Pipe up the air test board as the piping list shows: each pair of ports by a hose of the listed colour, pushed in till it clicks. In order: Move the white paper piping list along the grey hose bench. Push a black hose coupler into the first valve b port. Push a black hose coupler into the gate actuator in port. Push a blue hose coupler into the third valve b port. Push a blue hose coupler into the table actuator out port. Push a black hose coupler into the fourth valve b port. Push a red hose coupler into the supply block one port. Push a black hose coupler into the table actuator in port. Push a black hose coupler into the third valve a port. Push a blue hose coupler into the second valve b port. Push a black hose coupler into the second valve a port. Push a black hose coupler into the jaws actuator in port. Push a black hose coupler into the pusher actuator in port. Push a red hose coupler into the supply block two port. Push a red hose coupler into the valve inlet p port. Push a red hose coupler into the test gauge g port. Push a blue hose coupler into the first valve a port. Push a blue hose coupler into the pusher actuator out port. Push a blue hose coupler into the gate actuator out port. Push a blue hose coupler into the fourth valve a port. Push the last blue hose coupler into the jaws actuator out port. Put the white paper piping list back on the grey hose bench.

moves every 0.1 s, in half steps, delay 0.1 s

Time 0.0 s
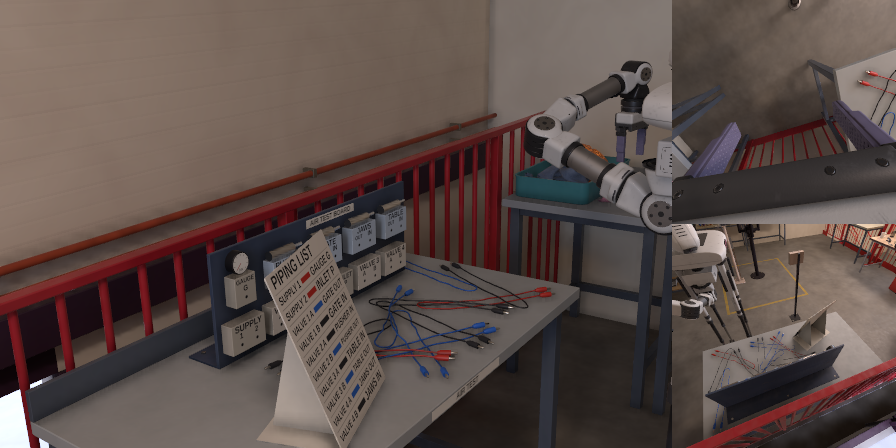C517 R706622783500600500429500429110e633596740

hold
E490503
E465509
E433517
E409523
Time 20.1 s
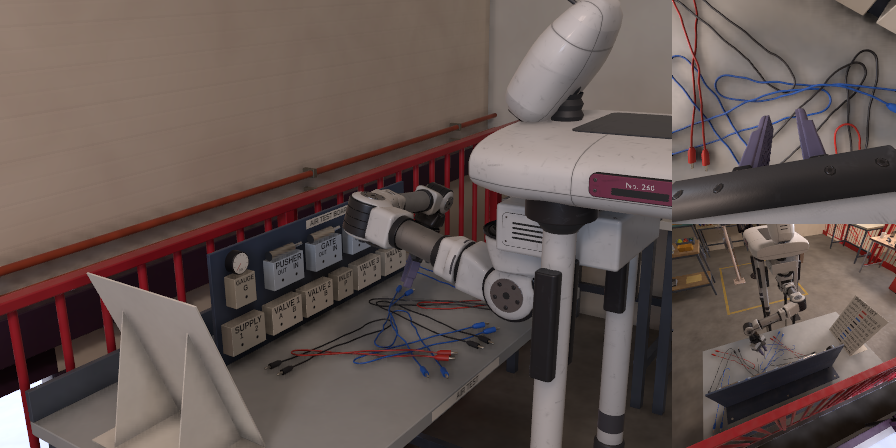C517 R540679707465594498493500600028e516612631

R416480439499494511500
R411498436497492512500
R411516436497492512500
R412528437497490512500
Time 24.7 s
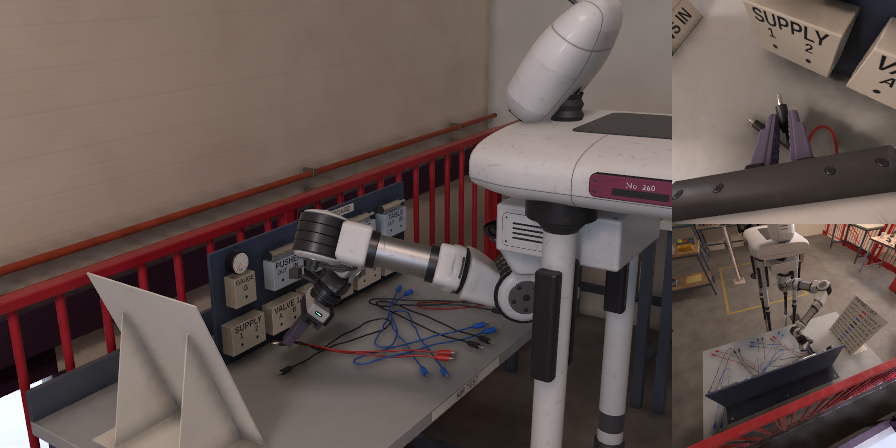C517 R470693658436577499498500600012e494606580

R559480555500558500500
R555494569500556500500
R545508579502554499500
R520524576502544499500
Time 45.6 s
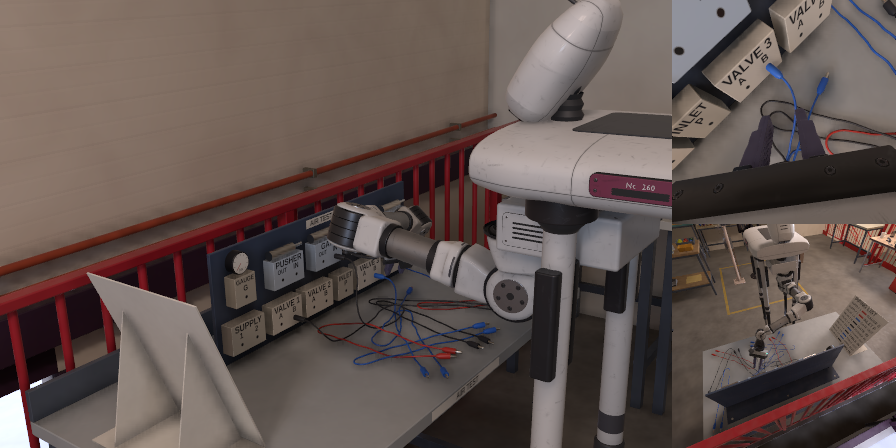C517 R536683735484576563597501524028e508616623

R514506438499530498500
R507504464
hold
hold
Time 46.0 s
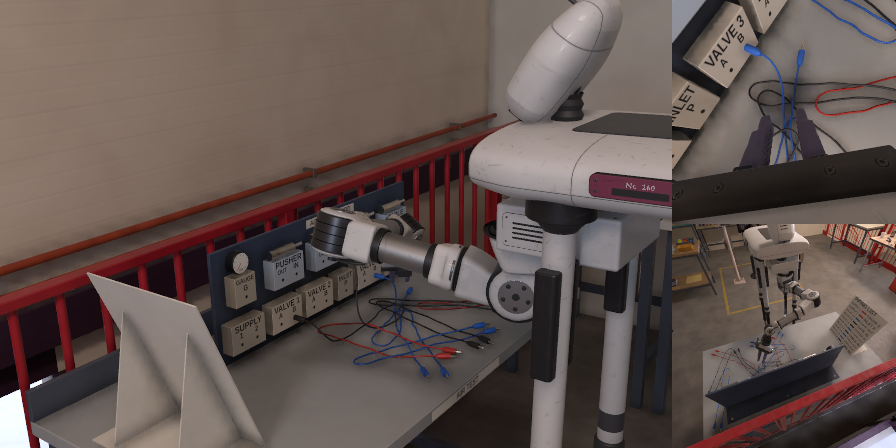C517 R539684724496577564600500505028e500614609

hold
B501498500
B502493500
R500502500 B504485500
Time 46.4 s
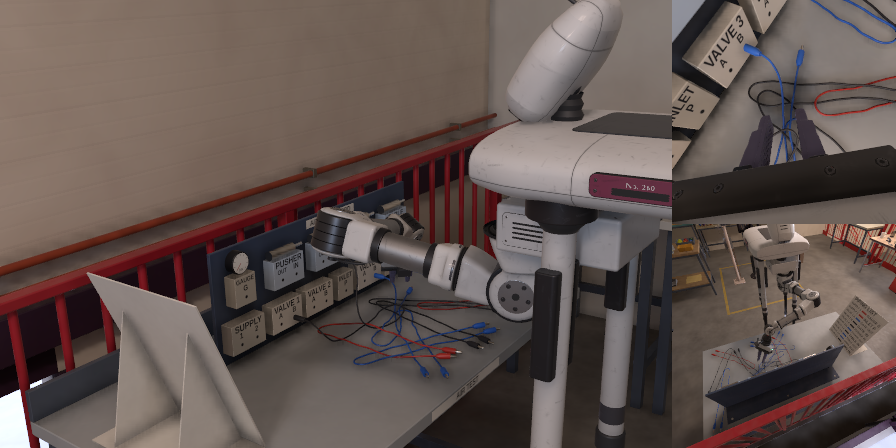C517 R539683725496577564600500505028e500614610

B506478500
B508471500
B510467500
B511463500
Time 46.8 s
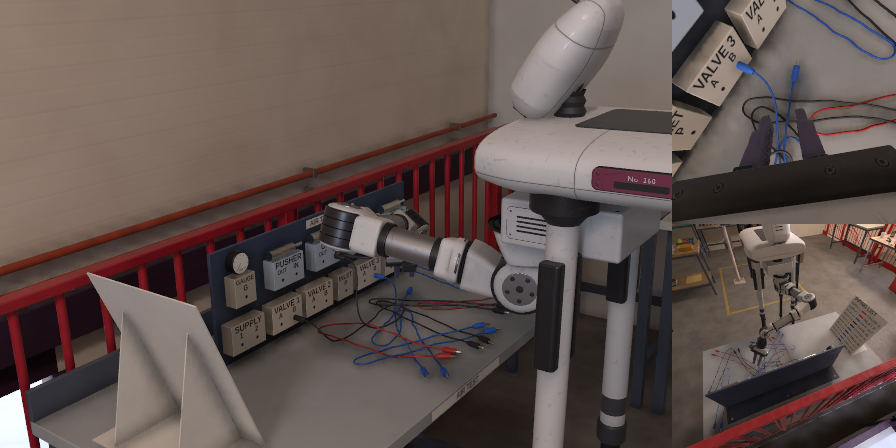C517 R543684734496577564600500505028e504614618

B511461499
B510461499
B510463500
B510466500
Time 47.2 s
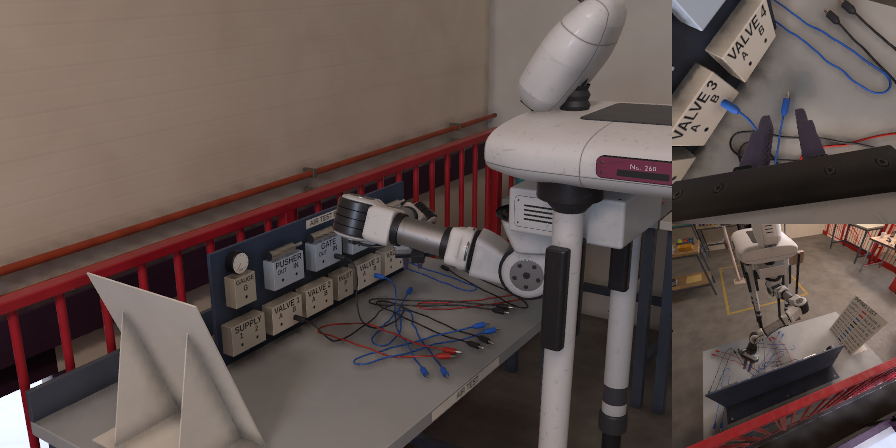C517 R550684751497577564600500505028e511614634

B509471500
R500500500 B507477500
B504483500
B502491500
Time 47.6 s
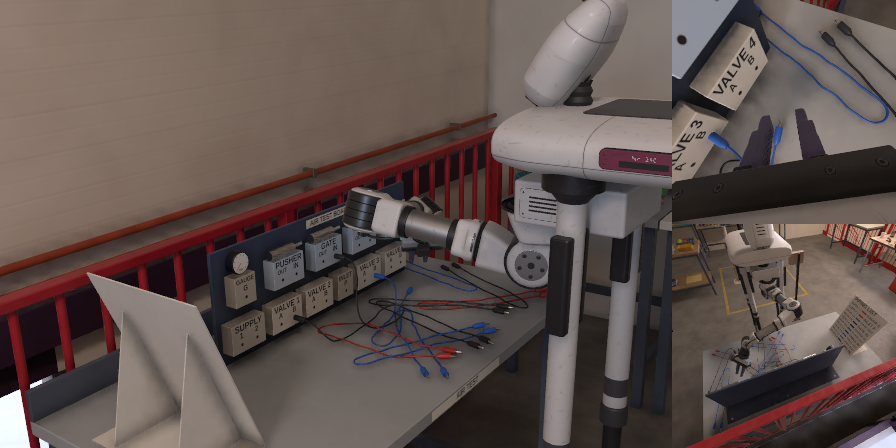C517 R555684763496577564600500505028e516614647

hold
hold
R498476497500504500500 B500500500
R495460491500508500500
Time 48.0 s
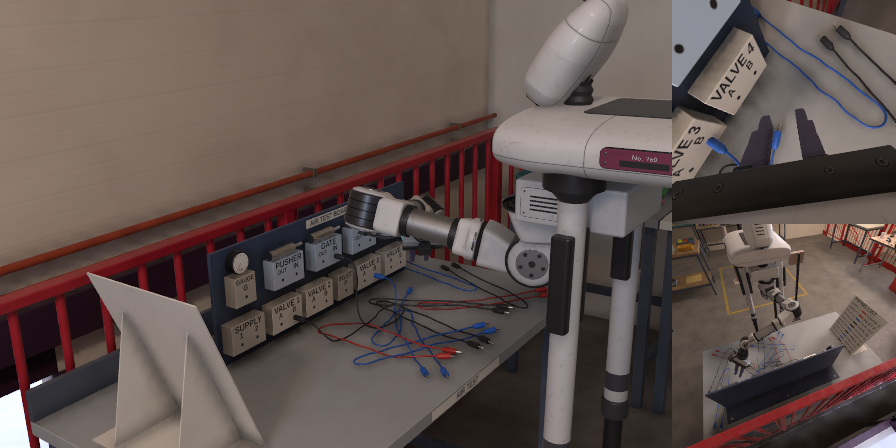C517 R555683763497577564600500505028e517614649

R479474471500520500500
R464504452500534500500
R461540454500540500500
R469566468502538499500
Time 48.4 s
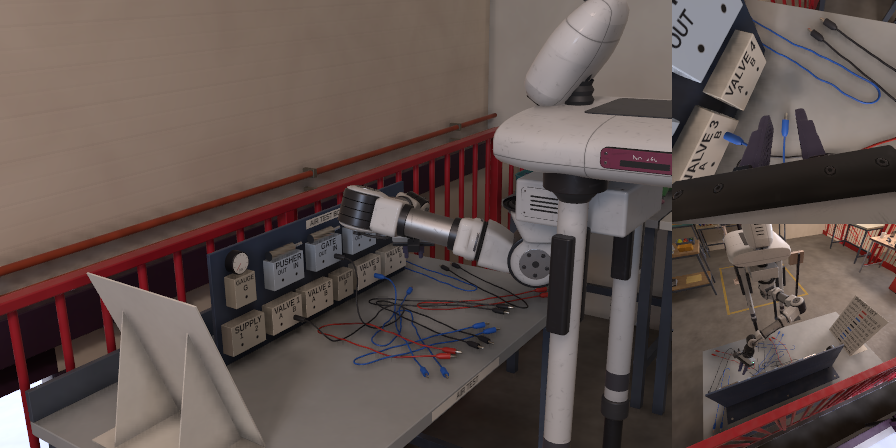C517 R550680756508577564599501487028e514611640

R481570482502528499500
R488554492500516500500
R493530495
hold
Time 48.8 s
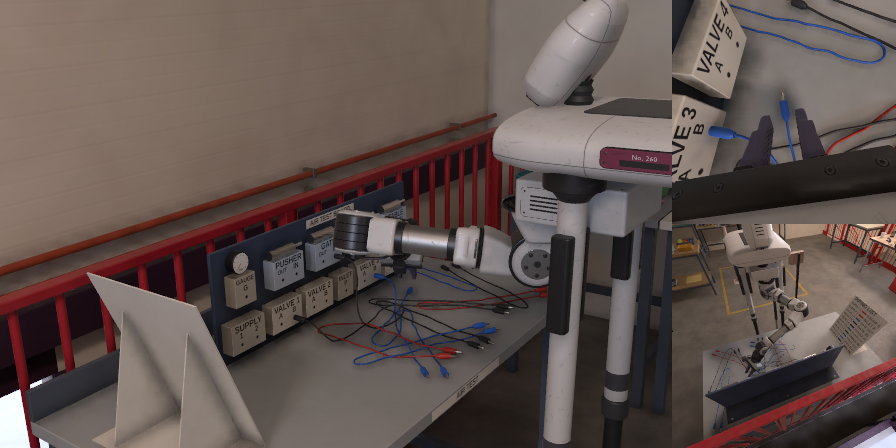C517 R546693753520576561595500469028e510622634

R500500500
hold
R501504502500500500493
R502522516500502500500
R505540529500504500500
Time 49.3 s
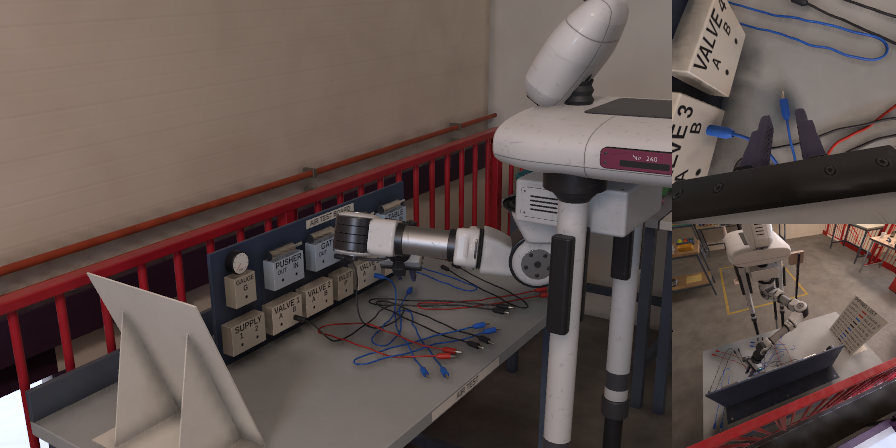C517 R546694753520576561595500469028e510623634

R508546529500504500500
R506538523500504500500
R504528517
R503520510500500500479
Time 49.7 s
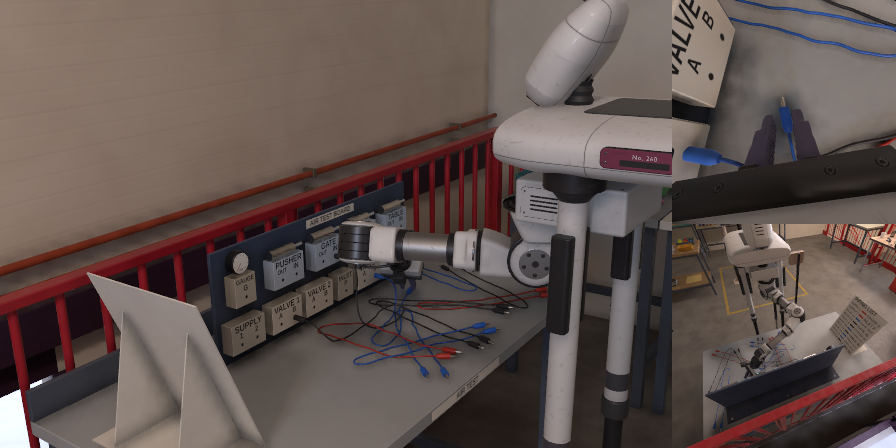C517 R547703759522577561594500466021e512630640

R502512506
hold
hold
hold
hold
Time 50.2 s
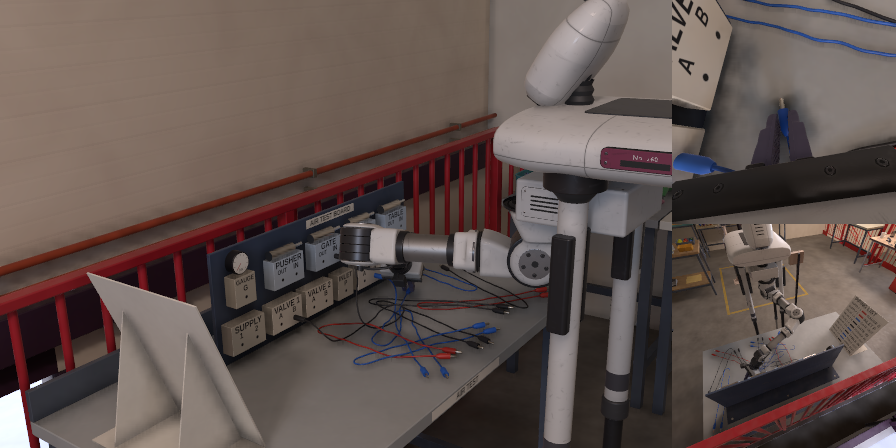C517 R548705760522576561594500466011e513631642

R503480498500496500500
R509456495500488500500
R515444493498472501500e499464496
R518444491497456500500e498494494
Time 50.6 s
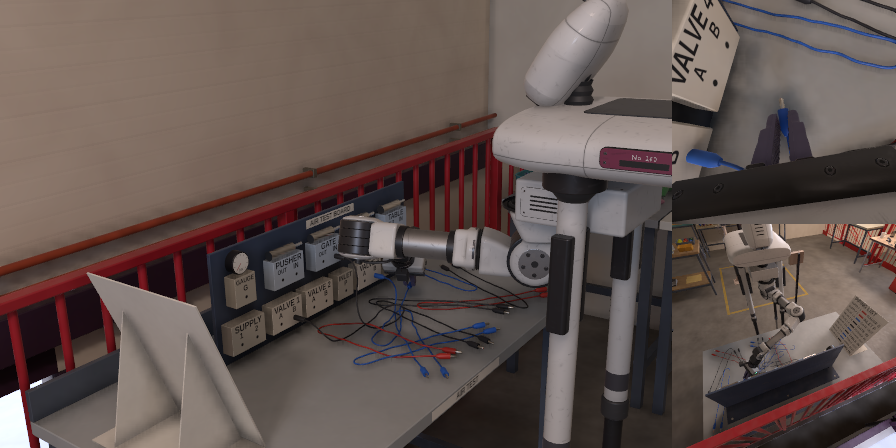C517 R549699760517577562596500473011e512627641

R518444493500446500500e502502506
R517442496500436500500e510492525
R516440500500430500500e523480551
R512438506501428502500e532472566
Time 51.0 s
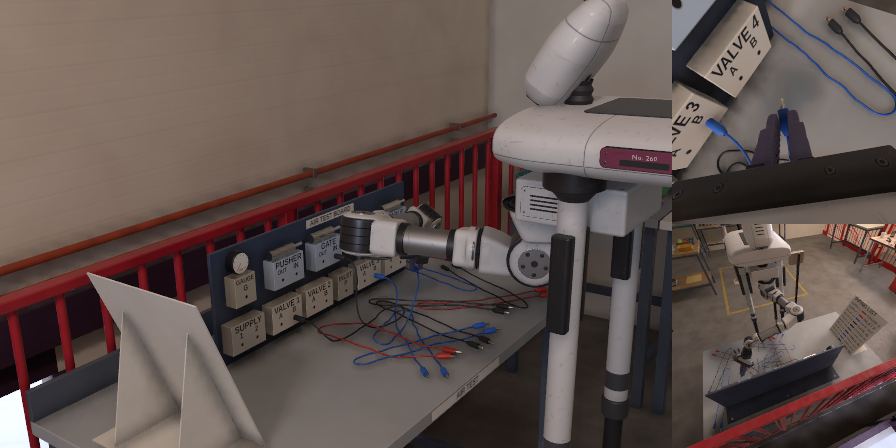C517 R553686758490577563599500515011e513626643

R506438513501430502500e542466574
R499438521500430500500
R492440532499434498500
R484444541498444501500
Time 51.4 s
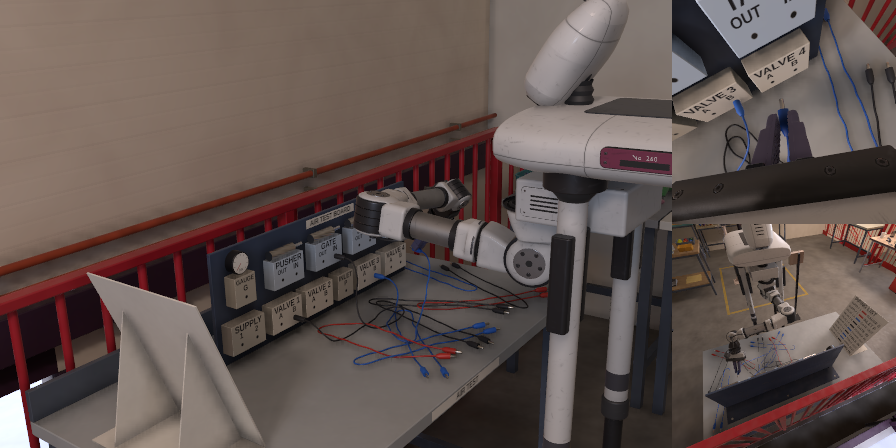C517 R553673762460577550578500562011e521619658

R477458542498462501500
R473478534500482500500
R476494522
hold
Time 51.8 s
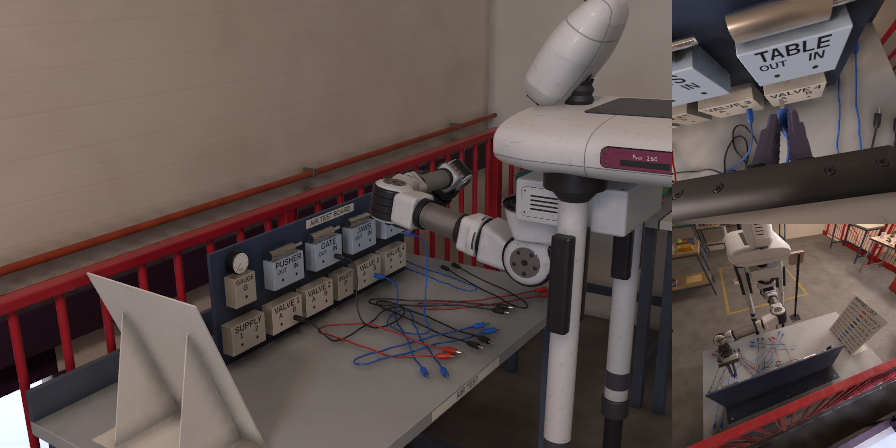C517 R548665770449577539561500579011e531616670

hold
hold
R489500509
R480500516
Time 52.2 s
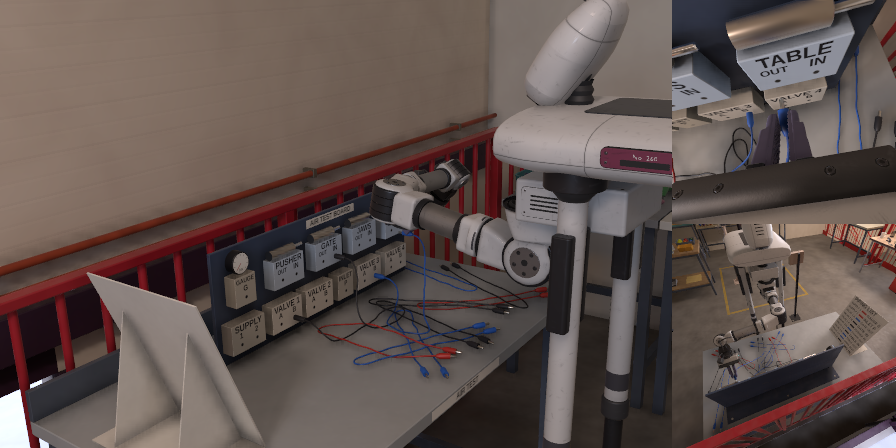C517 R548665770449577539561500579011e531616670

R478500517
R483500514
R483500511
R486500511
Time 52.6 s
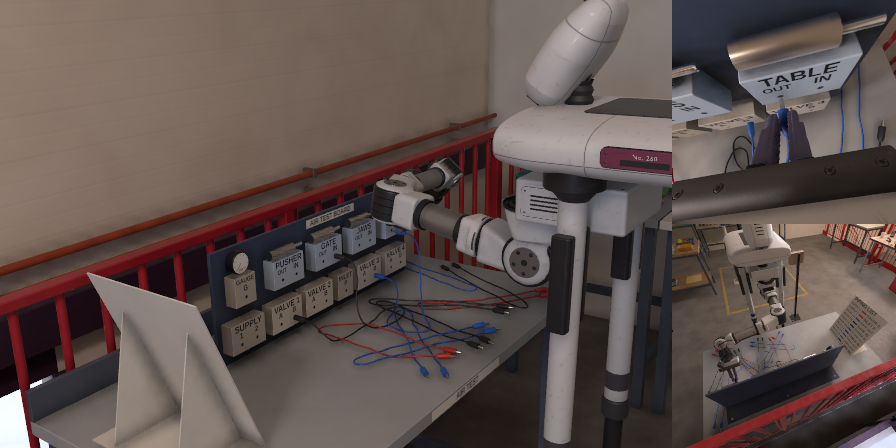C517 R543665774449577539561500579011e531616670

R491500507
hold
R497500502
hold
R495500504
R491498507
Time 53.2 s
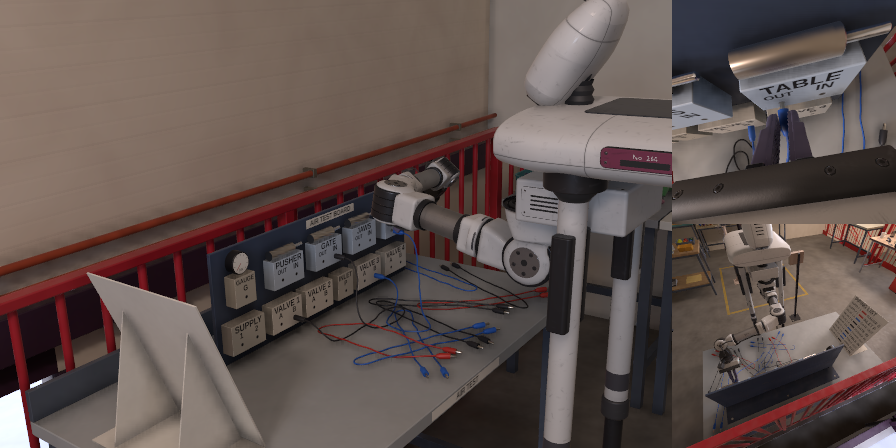C517 R542665775450577539561500579011e532617671

R483498511
R478498515
R474500518
R478500515
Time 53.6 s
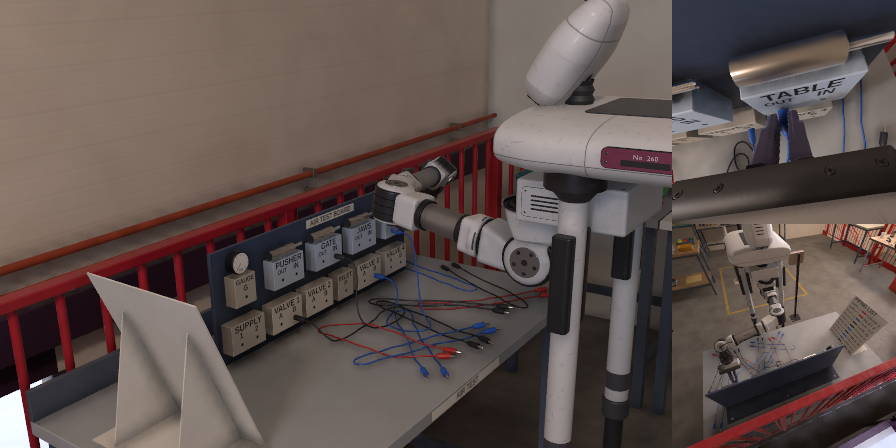C517 R540665776450578539562500579011e532617671

R479500512
hold
hold
R489500506
